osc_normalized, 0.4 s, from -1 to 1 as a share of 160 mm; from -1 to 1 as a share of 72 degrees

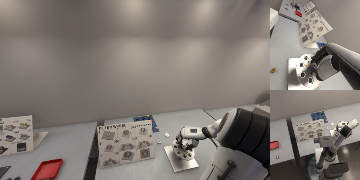R 420 -221 133, 0 5 -100, 51 86 4, 17, tips 22 45 176, 34 84 178, 9 82 178, -15 61 79, -31 59 72. Base. Camera 33 153 818, 88 -2 -47, -3 -100 0

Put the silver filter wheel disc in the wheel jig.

[0.000, 0.005, -0.057, 0.000, 0.000, 0.000, 0.97, -0.009, 0.000, 0.006, 0.000, 0.000, 0.000, 0.000, 0.000, 0.000, 0.000, 0.000, 0.000, 0.000, 0.000, 0.000, 0.000, 0.000, 0.000]
